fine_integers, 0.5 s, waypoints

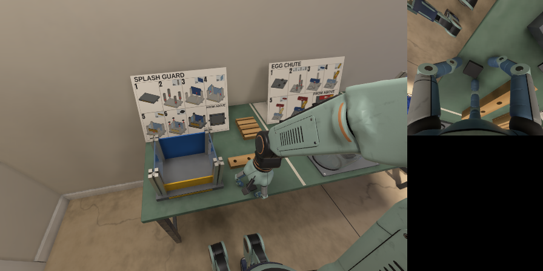R 267 -35 15, 0 0 -100, 99 15 0, 55, tips 0 -35 146, 30 18 146, -31 18 147. Base. Head -12 48. Camera 61 194 574, 65 -14 -74, -21 -98 0
26686,-3491,1476,20468,23778,29,5468,0,-3548,14634,3048,1755,14626,-3066,1764,14654,0,0,0,-2080,8378

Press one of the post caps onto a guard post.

26689,-3496,1474,20470,23780,31,3932,0,-2763,14630,2314,1379,14623,-2329,1384,14651,2,0,0,-2050,8376
